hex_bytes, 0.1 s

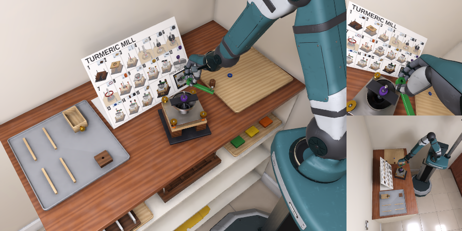R 53 816 807, -25 97 -7, -28 -1 96, 16, tips 16 30 124, 24 61 125, 6 62 125. Base. Camera 1029, -1 78 62, 100 1 0

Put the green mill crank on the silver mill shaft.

84B7CC8258118027D8FCD800800800800800800800800800800800800
